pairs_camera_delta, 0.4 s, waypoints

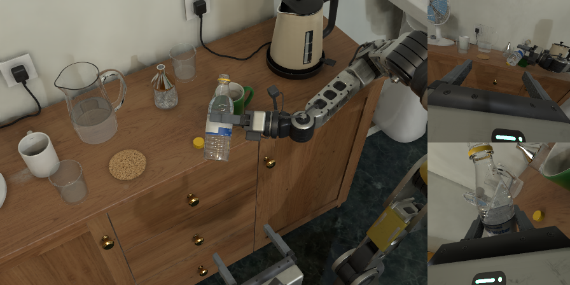R 7 -58 1188, -99 -10 13, 13 3 99, 59. L 59 205 956, -51 -65 56, 86 -42 30, 110. Camera 1008, -4 -63 -77

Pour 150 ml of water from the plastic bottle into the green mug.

R: position x=+0 y=-1 z=-1 rotation rx=-14.8 ry=-1.7 rz=+2.1 grip=-6 | L: position x=+0 y=+0 z=+0
